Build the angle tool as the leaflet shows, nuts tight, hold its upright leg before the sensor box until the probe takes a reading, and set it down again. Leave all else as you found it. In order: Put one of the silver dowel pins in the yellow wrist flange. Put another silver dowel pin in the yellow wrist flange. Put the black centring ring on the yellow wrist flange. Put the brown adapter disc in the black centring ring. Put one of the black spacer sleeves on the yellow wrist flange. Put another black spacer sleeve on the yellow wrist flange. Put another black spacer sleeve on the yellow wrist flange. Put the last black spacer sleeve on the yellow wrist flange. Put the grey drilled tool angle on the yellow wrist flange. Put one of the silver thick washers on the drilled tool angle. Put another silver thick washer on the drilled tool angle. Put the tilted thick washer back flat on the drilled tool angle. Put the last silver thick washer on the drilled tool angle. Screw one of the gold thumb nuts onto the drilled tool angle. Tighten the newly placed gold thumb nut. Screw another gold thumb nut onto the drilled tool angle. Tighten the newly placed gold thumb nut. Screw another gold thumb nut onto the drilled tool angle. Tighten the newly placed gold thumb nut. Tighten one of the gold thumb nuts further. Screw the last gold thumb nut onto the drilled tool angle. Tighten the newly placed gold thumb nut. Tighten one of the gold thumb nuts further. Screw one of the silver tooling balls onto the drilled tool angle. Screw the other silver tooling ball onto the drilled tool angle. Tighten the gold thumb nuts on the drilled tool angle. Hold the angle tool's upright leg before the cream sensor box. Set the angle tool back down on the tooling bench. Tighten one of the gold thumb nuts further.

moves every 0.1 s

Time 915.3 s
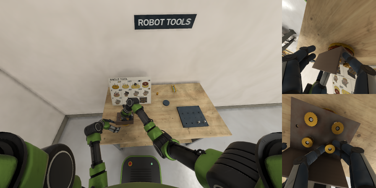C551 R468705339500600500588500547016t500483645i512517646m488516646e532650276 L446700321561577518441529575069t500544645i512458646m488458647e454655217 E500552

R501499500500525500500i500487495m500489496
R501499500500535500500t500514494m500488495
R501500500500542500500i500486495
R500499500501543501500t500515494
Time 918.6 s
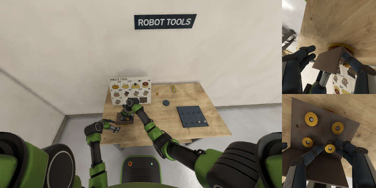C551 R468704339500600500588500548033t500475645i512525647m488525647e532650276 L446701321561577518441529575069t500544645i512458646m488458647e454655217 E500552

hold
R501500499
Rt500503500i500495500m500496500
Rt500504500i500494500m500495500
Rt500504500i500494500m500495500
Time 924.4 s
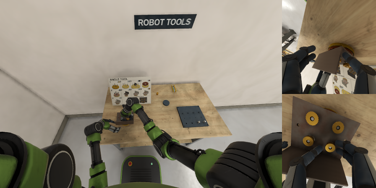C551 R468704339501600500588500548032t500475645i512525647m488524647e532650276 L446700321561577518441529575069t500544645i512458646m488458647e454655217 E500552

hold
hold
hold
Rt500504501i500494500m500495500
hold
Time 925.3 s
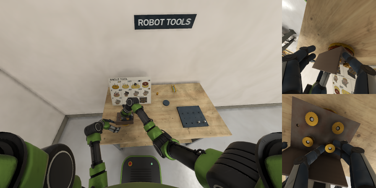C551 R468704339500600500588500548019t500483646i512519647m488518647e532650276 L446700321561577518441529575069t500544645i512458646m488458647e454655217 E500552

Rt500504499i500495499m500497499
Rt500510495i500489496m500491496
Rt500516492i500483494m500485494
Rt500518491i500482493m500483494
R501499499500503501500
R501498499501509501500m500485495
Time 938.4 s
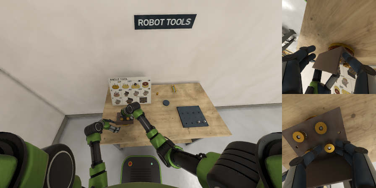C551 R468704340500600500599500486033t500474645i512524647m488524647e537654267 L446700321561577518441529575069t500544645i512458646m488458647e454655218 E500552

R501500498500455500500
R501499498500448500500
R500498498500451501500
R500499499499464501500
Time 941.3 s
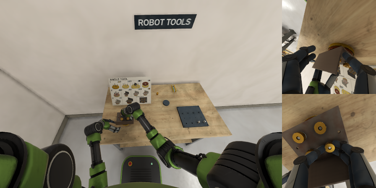C551 R468704339500600500598500478014t500484645i512517647m488514646e537654266 L446700321561577518441529575069t500544645i512458646m488458647e454655218 E500552

Rm500484493
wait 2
R501499500t500511496i500490497m500492497
Rt500501500i500499500m500499500
R501500501t500499500i500501500m500501500
Rt500498500i500503500m500502500
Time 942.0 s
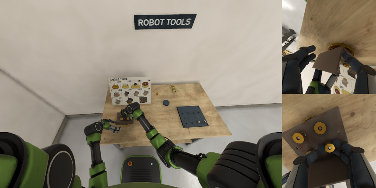C551 R468704340500600500598500478018t500482645i512519647m488516647e537654267 L446700321561577518441529575069t500544645i512458646m488458647e454655218 E500552

Rt500497499i500504499m500503499
Rt500493500i500507500m500508500
Rt500493500i500505500m500509500
Rt500496500m500507500
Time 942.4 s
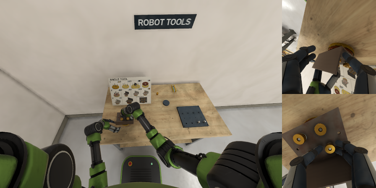C551 R468705340500600500597500478032t500475645i512524647m488524647e537654267 L446701321561577518441529575069t500544645i512458646m488458647e454655217 E500552

Rm500503500
Rm500500499
R501499498500495500500m500499500
R500499498500485500500
R500499498500470500500
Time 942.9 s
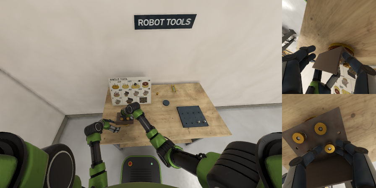C551 R468705340500600500598500482033t500475645i512525647m488525646e537654267 L446700321561577518441529575069t500544645i512458646m488458647e454655218 E500552

R500500498500455500500
R501499498500448500500
R501499498500451501500
R501498498500464501500
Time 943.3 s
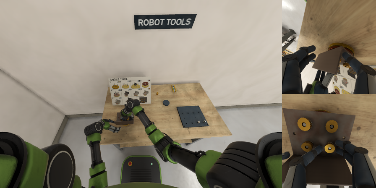C551 R468705339501600501595499531033t500475645i512525647m488525647e534651273 L446701321561578518441529575069t500544645i512458646m488458647e454655217 E500552

R501499498499479501500
hold
hold
hold
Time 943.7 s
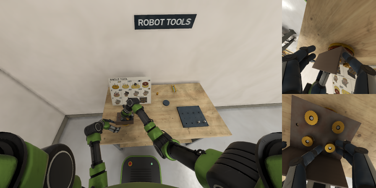C551 R468705339500600500588500548033t500475645i512525647m488525647e532650276 L446700321561577518441529575069t500544645i512458646m488458647e454655217 E500552

hold
hold
hold
R500499500
R500500500
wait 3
Rt500503501i500495500m500496500
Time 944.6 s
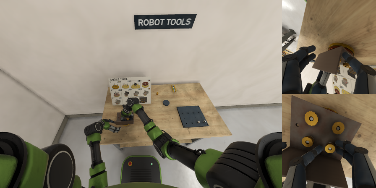C551 R468705339500600500588500548033t500475645i512525647m488525647e532650276 L446700321561577518441529575069t500544645i512458646m488458647e454655217 E500552

Rt500504501i500494500m500495500
Rt500504500i500494500m500495500
Rt500506500i500494500m500495500
Rt500506500i500494500m500495500
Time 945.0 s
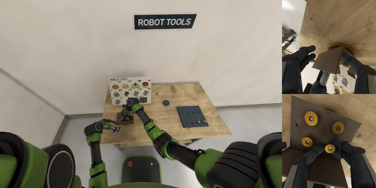C551 R468705339500600500588500548023t500479646i512519647m488519647e532650276 L446700321561577518441529575069t500544645i512458646m488458647e454655217 E500552

Rt500505500i500499499m500495500
Rt500501500i500497499m500499500
Rt500511495i500489496m500492497
Rt500520490i500482493m500485493
Rt500520490i500481493m500484493
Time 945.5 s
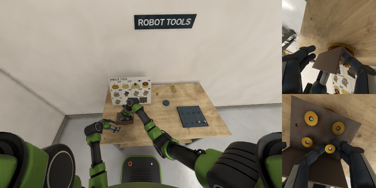C551 R468705339500600500588500548015t500484645i512517647m488516646e532650276 L446701321561577518441529575069t500544645i512458646m488458647e454655217 E500552

hold
R501498499501504500500
R501498499501509500500
R501498499500513500500
R501498499500516500500
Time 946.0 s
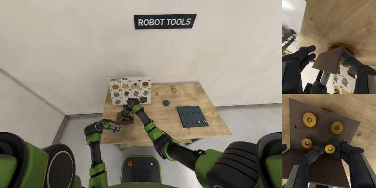C551 R468705339500600500591500542015t500484644i512517647m488516646e533651275 L446700321561577518441529575069t500544645i512458646m488458647e454655217 E500552

R501498499500517500500t500520491i500481493m500484494
R501498499500517500500t500523489i500479491m500482493
R500498500500516500500t500525487i500477490m500480491
R500498500500515500500t500526486i500476489m500479491
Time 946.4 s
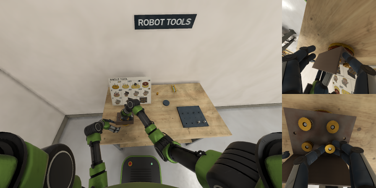C551 R468705339500600500596500527015t500484644i512516647m488516646e534652272 L446700321561577518441529575069t500544645i512458646m488458647e454655217 E500552

R501498500500511500500
hold
hold
hold
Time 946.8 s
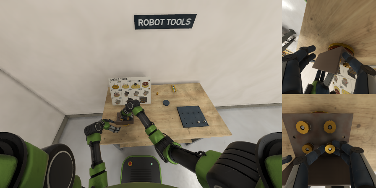C551 R468705339501600500599499516014t500484644i512516647m488516646e535652272 L446700321561577518441529575069t500544645i512458646m488458647e454655217 E500552

hold
hold
R501498499500504501500
R500498500500508501500
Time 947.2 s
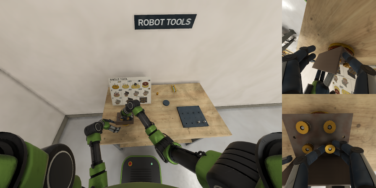C551 R468705339500600500599500515014t500484644i512516647m488516646e535652271 L446701321561577518441529575069t500544645i512458646m488458647e454655217 E500552

R500498500500511501500
R500498500500512500500
R500498500501512500500
R500498500501511500500
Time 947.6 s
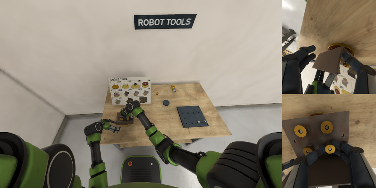C551 R468705340500600500600500502014t500485644i512516647m488516646e535653270 L446700321561577518441529575069t500544645i512458646m488458647e454655217 E500552

R501498500500508500500
R501498500500505500500
hold
hold
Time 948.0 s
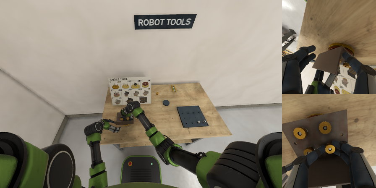C551 R468705340501600500600499497014t500485644i512516647m488516646e536653269 L446701321561577518441529575069t500544645i512458646m488458647e454655217 E500552

hold
R501498499500504501500
R501497499500508501500
R500498499500511500500
R500498499500512500500
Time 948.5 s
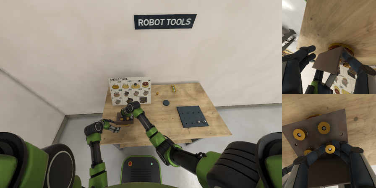C551 R468705340500600500600500493014t500485644i512516647m488516646e536653268 L446701321561577518441529575069t500544645i512458646m488458647e454655217 E500552

R500498499501512500500t500525487m500478490
R501498499501512501500
hold
hold
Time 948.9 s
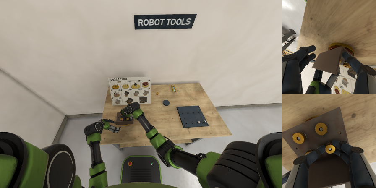C551 R468705340500600500598500479014t500485644i512516647m488516646e537654267 L446700321561577518441529575069t500544645i512458646m488458647e454655217 E500552

R500498499500502500500
hold
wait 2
Rt500513495i500488496m500488496
R501498499500501500500t500501500i500499500m500499500
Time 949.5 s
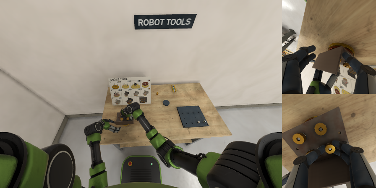C551 R468705340500600500598500478015t500484644i512516647m488516646e537654267 L446700321561578518441529575069t500544645i512458646m488458647e454655217 E500552

Rt500499500i500501500m500501500
Rt500497500i500502500m500502500
Rt500497499i500503499m500503499
Rt500494500i500506499m500506499
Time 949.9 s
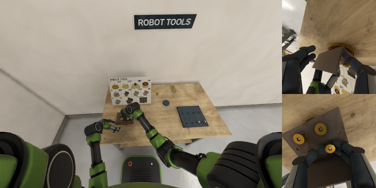C551 R468704340500600500597500477021t500481645i512520647m488519647e537654267 L446701321561577518441529575069t500544645i512458646m488458647e454655217 E500552

Rt500494500i500507499
Rt500495501i500504500m500504500
hold
hold
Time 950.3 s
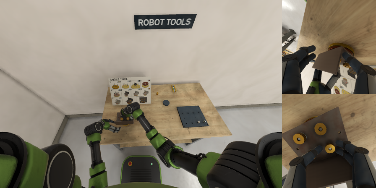C551 R468705340500600500597500477033t500475645i512525647m488524646e537654267 L446701321561577518441529575069t500544645i512458646m488458647e454655217 E500552

R500499499500494500500
R500499498500485500500
R501499498500470500500
R501500498500455500500
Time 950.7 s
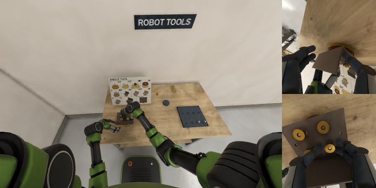C551 R468705339501600500600499496033t500475645i512525647m488524646e536654268 L446700321561577518441529575069t500544645i512458646m488458647e454655218 E500552

R501499498500448500500
R501499498500451501500
R501498498499464501500
R501499498499479501500
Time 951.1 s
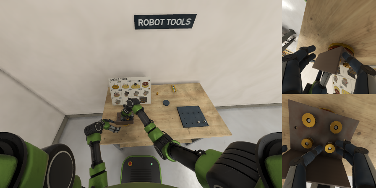C551 R468705339500600501591500541033t500475645i512525647m488524646e533651274 L446701321561577518441529575069t500544645i512458647m488458647e454655217 E500552

hold
R501499499
R501499499500499500500
hold
Rt500504500i500496500m500497500
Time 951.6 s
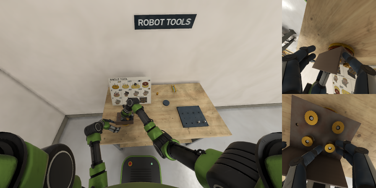C551 R468705339500600500587500548033t500475645i512525647m488524646e532650276 L446700321561577518441529575069t500544645i512458646m488458647e454655217 E500552

Rt500505500i500495500m500496500
Ri500495500
Rt500505500i500495500m500496500
Rt500505500i500495500m500496501
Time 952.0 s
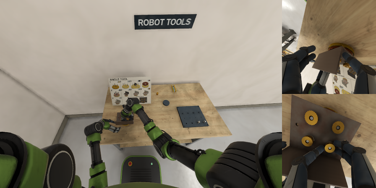C551 R468705339500600500587500548023t500480645i512520647m488521646e532650276 L446701321561577518441529575069t500544645i512458646m488458647e454655217 E500552

Rt500505500i500499500
Rt500499500m500496500
Rt500499500m500494500
R501499500500501500500
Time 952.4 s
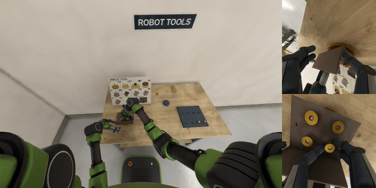C551 R468705339500600500588500548020t500481646i512520647m488516647e532650276 L446701321561577518441529575069t500544645i512458646m488458647e454655217 E500552

R500499500500505500500t500506498i500495498m500496498
R500500499500509500500t500516494i500488496m500490495
R499500499500513500500t500524489i500482493m500483492
R500499500500515500500
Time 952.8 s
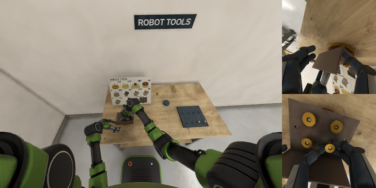C551 R468705339500600500592500540015t500484645i512518646m488515646e533651275 L446700321561577518441529575069t500544645i512458646m488458647e454655217 E500552

R500498501501517500500t500520491
R501498501501517500500t500522489i500481492m500482492
R501498501501517500500t500525487i500479491m500480491
R501498501500515501500t500526486i500478491m500479491
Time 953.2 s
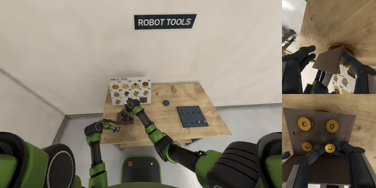C551 R468705339501600500597499525014t500484644i512518646m488514646e534652273 L446700321561577518441529575069t500544645i512458646m488458647e454655218 E500552

R501498501500511501500
hold
hold
hold
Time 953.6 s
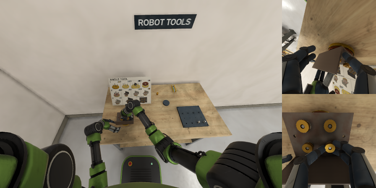C551 R468705339500600500599500517014t500485644i512518646m488514646e535652272 L446700321561577518441529575069t500544645i512458646m488458647e454655218 E500552

hold
R501498501501505500500
R501498501500508500500
R501498502500511500500
R501499502500512500500
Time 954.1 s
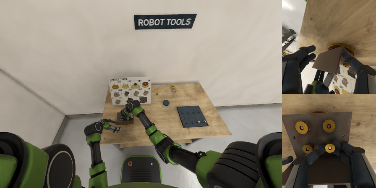C551 R468705339500600499599500511014t500485644i512518646m488514646e535653271 L446700321561577518441529575069t500544645i512458646m488458647e454655218 E500552

R501499502501513500500
R501499501501512500500
R501499501501509500500
hold
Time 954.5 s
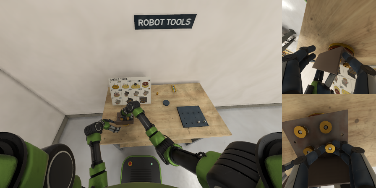C551 R468705340501600500600499499014t500485644i512517646m488515646e536653270 L446701321561577518441529575069t500544645i512458646m488458647e454655218 E500552

hold
hold
R501499500500501501500
hold
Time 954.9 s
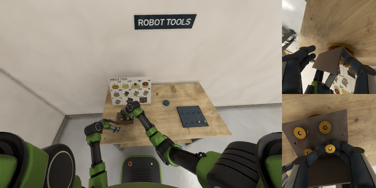C551 R468705340500600500600500497014t500485644i512517646m488515646e536653269 L446701321561577518441529575069t500544645i512458646m488458647e454655218 E500552

hold
hold
R502499500500504500500
R502499500500507500500
R501499500500511500500
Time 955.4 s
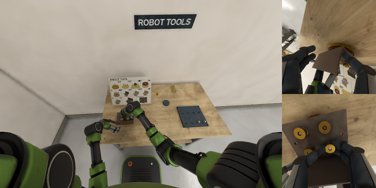C551 R468705340500600500600500494014t500485644i512516646m488515646e536653269 L446701321561577518441529575069t500544645i512458646m488458647e454655218 E500552

R501499500501512500500
R501499500501513500500m500477489
R501498500501512500500
R501498500500509500500
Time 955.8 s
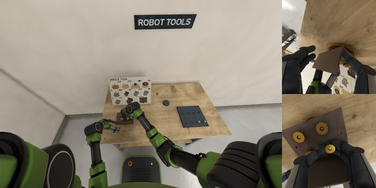C551 R468705340500600500598500482014t500485644i512516646m488516646e537654267 L446700321561577518441529575069t500544645i512458646m488458647e454655218 E500552

hold
hold
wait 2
Rt500513494i500489496m500488495
R501499499t500501500i500499500m500499500
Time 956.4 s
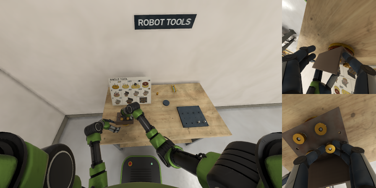C551 R468705340500600500598500478015t500484644i512517646m488517647e537654267 L446700321561577518441529575069t500544645i512458646m488458647e454655217 E500552

Rt500499500i500501500m500501500
Rt500498500i500503500m500502500
Rt500497500i500503500m500503500
Rt500494500i500506500m500507500
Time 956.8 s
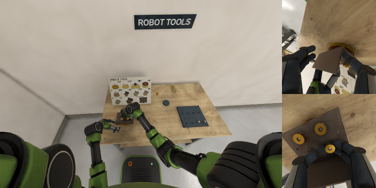C551 R468704340500600500597500477022t500481645i512520646m488520647e537654267 L446701321561577518441529575069t500544645i512458646m488458647e454655217 E500552

Rt500493500m500507499
Rt500495500i500503500m500504499
Rm500501500
R501499499
R501499499500494500500
